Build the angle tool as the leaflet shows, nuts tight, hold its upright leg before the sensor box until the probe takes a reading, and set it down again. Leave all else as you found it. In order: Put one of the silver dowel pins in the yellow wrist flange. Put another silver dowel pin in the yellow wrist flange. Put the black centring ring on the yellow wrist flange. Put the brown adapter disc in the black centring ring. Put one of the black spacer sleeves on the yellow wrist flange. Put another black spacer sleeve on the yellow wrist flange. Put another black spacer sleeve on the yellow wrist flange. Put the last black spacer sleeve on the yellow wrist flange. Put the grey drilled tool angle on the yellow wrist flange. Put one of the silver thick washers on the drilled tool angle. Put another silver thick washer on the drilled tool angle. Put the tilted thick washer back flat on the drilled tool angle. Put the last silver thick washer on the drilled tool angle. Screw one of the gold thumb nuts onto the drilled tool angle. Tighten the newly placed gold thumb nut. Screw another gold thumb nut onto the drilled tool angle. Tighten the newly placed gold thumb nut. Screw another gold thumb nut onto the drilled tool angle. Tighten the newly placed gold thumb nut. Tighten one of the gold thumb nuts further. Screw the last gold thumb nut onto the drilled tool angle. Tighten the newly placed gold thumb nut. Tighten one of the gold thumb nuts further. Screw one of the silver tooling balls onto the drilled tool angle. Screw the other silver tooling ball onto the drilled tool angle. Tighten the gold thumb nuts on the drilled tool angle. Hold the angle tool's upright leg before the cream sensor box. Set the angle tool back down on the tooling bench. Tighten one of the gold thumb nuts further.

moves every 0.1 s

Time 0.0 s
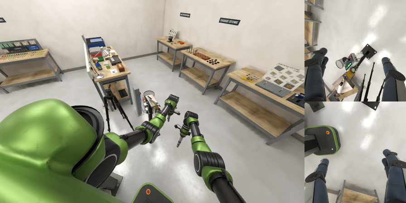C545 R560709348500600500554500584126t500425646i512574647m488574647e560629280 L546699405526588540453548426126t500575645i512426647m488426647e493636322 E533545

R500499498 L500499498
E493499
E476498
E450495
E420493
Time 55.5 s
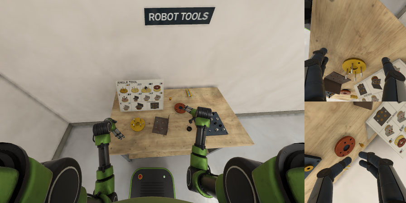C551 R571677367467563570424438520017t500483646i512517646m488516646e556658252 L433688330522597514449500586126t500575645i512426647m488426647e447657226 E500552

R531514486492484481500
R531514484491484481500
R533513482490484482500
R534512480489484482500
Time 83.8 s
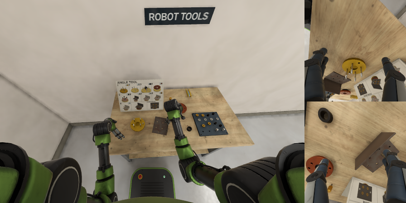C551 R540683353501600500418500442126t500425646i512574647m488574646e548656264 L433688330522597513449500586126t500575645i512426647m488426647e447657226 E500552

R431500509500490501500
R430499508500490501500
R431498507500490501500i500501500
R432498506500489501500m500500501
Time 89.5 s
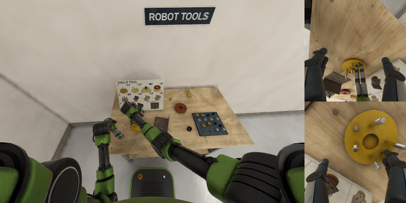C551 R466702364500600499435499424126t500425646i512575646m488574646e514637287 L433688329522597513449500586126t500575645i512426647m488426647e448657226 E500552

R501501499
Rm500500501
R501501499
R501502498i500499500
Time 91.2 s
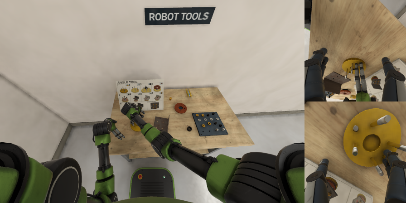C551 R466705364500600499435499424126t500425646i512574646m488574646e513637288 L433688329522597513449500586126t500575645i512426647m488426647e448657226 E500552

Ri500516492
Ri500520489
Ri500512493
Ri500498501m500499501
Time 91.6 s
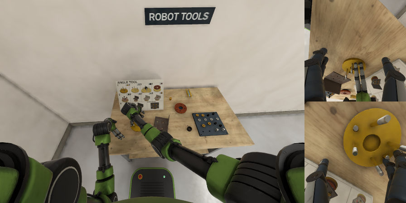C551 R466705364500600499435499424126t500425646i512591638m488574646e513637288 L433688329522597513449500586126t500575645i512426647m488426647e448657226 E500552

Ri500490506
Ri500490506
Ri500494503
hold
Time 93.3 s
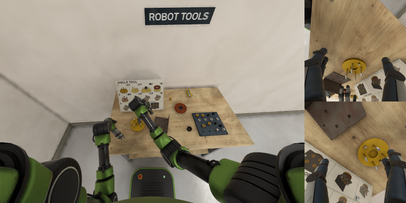C551 R487684359499600500437500422126t500425646i512582644m488574647e527648278 L433688329522597513449500586126t500575645i512426647m488426647e448657226 E500552

R546498488500498499500
R526499493
hold
hold
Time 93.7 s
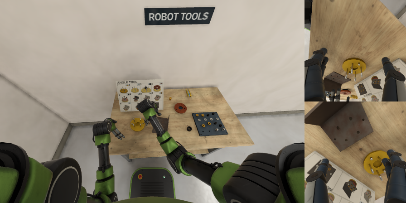C551 R498684356500600500439500421126t500425646i512581643m488574647e534652273 L433688330522597514449500586126t500575645i512426647m488426647e447657226 E500552

hold
hold
R521499494500499500500t500508500i500484503m500492500
R542500490500498500500t500512500i500481503m500488500
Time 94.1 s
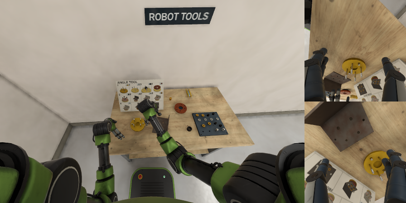C551 R499684356500600500439500421126t500427646i512577645m488571647e535652273 L433688329522597513449500586126t500575645i512426647m488426647e448657226 E500552

R561501486i500484502m500489500
R567501485500497501500t500510499i500487500m500490499
R569502485500497500500t500510499i500488500m500489499
R568503484500497500500t500511500i500488500m500489500
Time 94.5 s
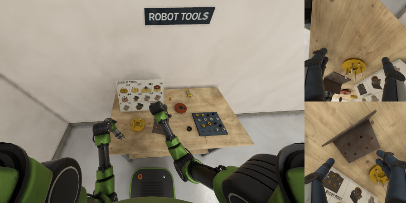C551 R518684352500600500441500419097t500442646i512556646m488556646e544656264 L433688329522597514449500586126t500575645i512426647m488426647e448657226 E500552

R568504484500497499500t500512500i500488500m500488500
R568504484t500512500i500488500m500487500
R568502485500497500500t500512500i500488500m500488500
R568500485500497500500t500502500i500499500m500499500
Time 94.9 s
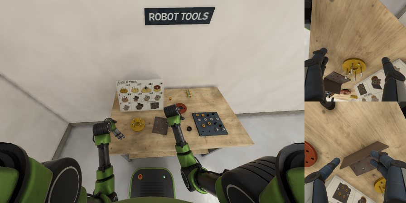C551 R540686348500600500444499417068t500456646i512542646m488541646e551658254 L433688330522597514449500586126t500575645i512426647m488426647e448657226 E500552

R567499486500497500500t500510499i500492500m500493500
R566501486501497499500t500503500i500496500m500497500
R564505487t500505500m500496500
R560511487t500513498i500490499m500489499
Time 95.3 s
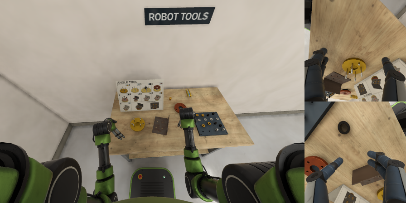C551 R561686344499600500447499415058t500462645i512537647m488537647e554659247 L433688330522597514449500586126t500575645i512426647m488426647e447657226 E500552

R552520489t500501500i500499500m500499500
R542528491
R529535494
R517538495
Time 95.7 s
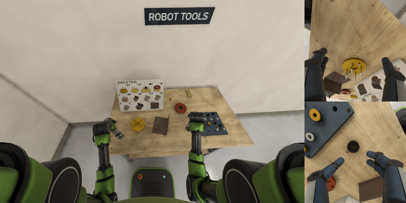C551 R576694341500600500447500415054t500464645i512535646m488535647e554659243 L433688330522597514449500586126t500575645i512426647m488426647e447657226 E500552

R508536497
R503531498500500500500
R502523499
R501517499
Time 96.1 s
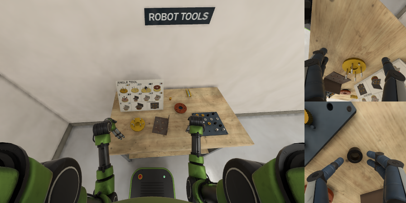C551 R578704341500600500447500415056t500463645i512536646m488536647e554659241 L433688330522597514449500586126t500575645i512426647m488426647e447657226 E500552

hold
hold
hold
R500500499
hold
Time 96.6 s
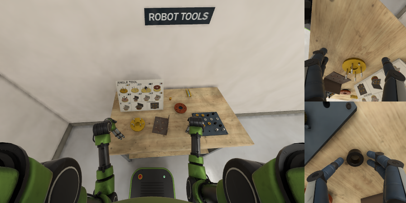C551 R578707341500600500447500415056t500463645i512536646m488536647e554659241 L433688330522597514449500586126t500575645i512426647m488426647e447657226 E500552

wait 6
Rt500505500i500495500m500495500
hold
Rt500505500i500495500m500495500
Rt500505500i500495500m500495500
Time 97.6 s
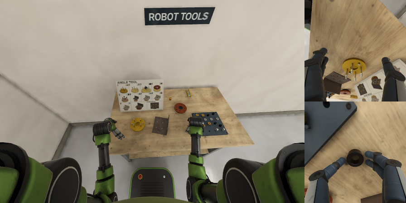C551 R578707341500600500447500415046t500468645i512531647m488531647e554659241 L433688330522597513449500586126t500575645i512426647m488426647e447657226 E500552

Rt500505500i500495500m500495500
Rt500505500i500495500m500495500
Rt500505500i500495500m500495500
Rt500501500i500495500m500495500
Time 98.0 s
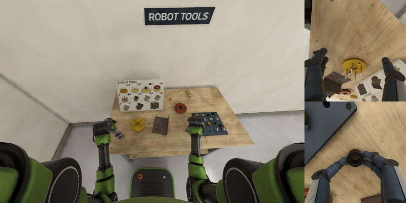C551 R578707341500600500447500415035t500473646i512526647m488525647e554659241 L433688330522597513449500586126t500575645i512426647m488426647e447657226 E500552

Rt500499500i500499500m500495500
Rm500495500
R499500500m500495500
Rt500504499i500497499m500499499
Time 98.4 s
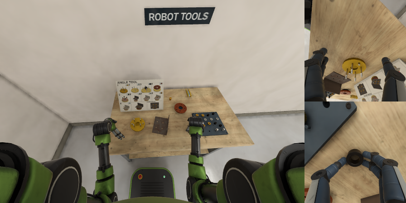C551 R578707341500600500447500415035t500471646i512525647m488521647e554659241 L433688330522597514449500586126t500575645i512426647m488426647e447657226 E500552

Rt500508498i500494499m500497499
Rt500509497i500493498m500496498
R500499499t500509497i500493498m500494498
Rt500508498
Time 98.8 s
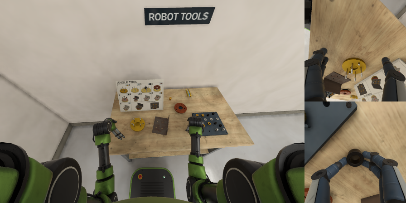C551 R578707341500600500447500415032t500474645i512525646m488521646e554659241 L433688330522597513449500586126t500575645i512426647m488426647e447657226 E500552

R500498498t500508498i500492498
R500493498m500494498
R500486497t500509498
R500474497i500491498
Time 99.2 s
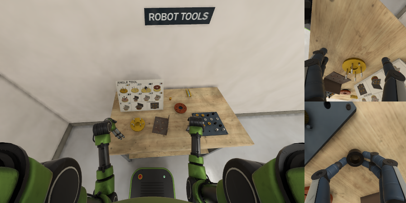C551 R578705340500600500447500415032t500474645i512524646m488521646e554659241 L433688330522597513449500586126t500575645i512426647m488426647e447657226 E500552

R498464497m500493498
R489459498t500510498
R478458500500499500500t500511497i500489497m500492498
R465460502500496500500t500512497m500491498
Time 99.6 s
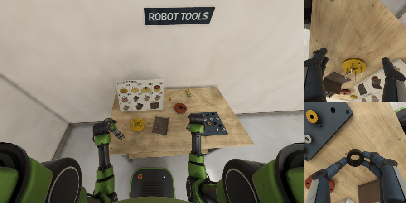C551 R574693340500600500447500415031t500474645i512524647m488521646e554659242 L433688330522597513449500586126t500575645i512426647m488426647e447657226 E500552

R454462503500492500500
R446471503500489500500
R441481503500487500500
R438490503499486500500
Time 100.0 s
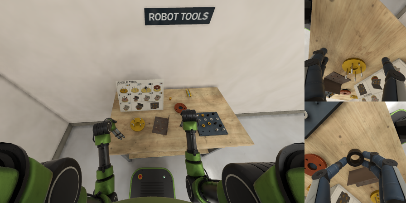C551 R557684341501600500457500410031t500474645i512524647m488520646e554659244 L433688330522597513449500586126t500575645i512426647m488426647e447657226 E500552

R436495504499486501500
R434497506500486501500
R433498508500485501500
R432498508500485501500
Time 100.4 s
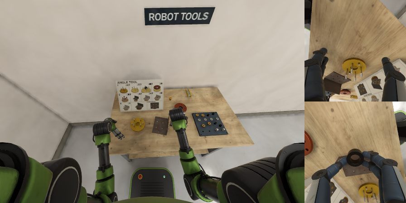C551 R537683343501600500472500404031t500474645i512524647m488520646e553659248 L433688330522597513449500586126t500575645i512426647m488426647e447657226 E500552

R432497507500485501500
R432498506500485501500
R432499505500485501500
R431500505500485501500
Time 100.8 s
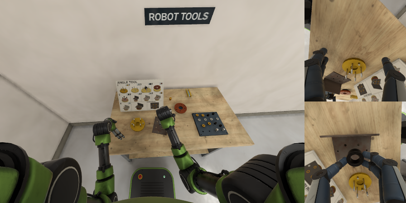C551 R515683346501600500488500401031t500474645i512524647m488520646e549658255 L433688330522597513449500586126t500575645i512426647m488426647e448657226 E500552

R431500505500486501500
R431499505500486501500
R431499505500487500500
R432500505
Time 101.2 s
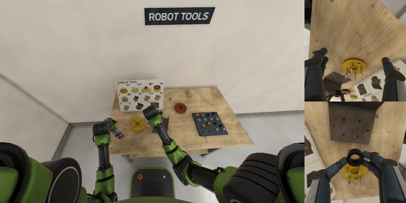C551 R494683347501600499503499400031t500474645i512524647m488520646e542656262 L433688330522597513449500586126t500575645i512426647m488426647e448657226 E500552

R434501506501494501500
R440502506
R447503505
R457505503500500501500
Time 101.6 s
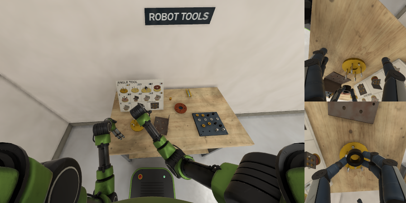C551 R477684349500600500507500400031t500474645i512524647m488520646e532652269 L433688329522597513449500586126t500575645i512426647m488426647e448657226 E500552

R466507502
R475507501
R483507501
R490504501
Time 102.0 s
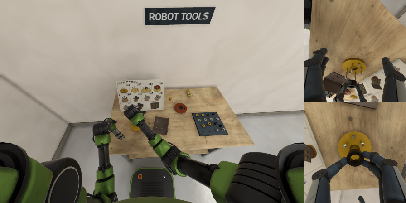C551 R466687350500600500506500400031t500475645i512524647m488520646e527650272 L433688329522597513449500586126t500575645i512426647m488426647e448657226 E500552

hold
hold
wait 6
R502499499
hold
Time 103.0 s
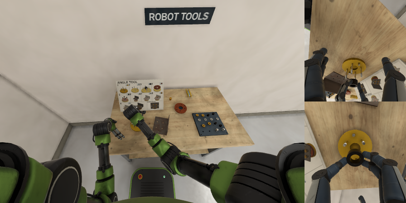C551 R466687350500600500506500400031t500475645i512524647m488520646e526649272 L433688329522597513449500586126t500575645i512426647m488426647e448657226 E500552

hold
R501502498500498500500
R501506498499495499500
R501513498498492499500
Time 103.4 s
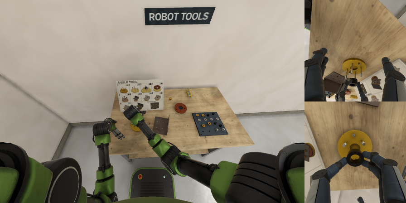C551 R466689350500600499509499400031t500475645i512524647m488520646e526650272 L433688329522597513449500586126t500575645i512426647m488426647e448657226 E500552

R501518499498491499500
R501522499499492500500
R501525499499495500500
R501524499
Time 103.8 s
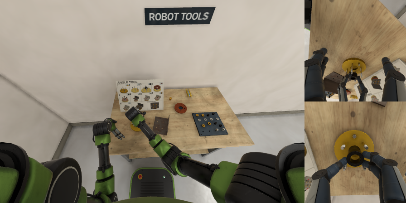C551 R466696350501600497517497401031t500475645i512524647m488520646e527650272 L433688329522597513449500586126t500575645i512426647m488426647e448657226 E500552

R501523499
R501519499
R501514499
R502508499
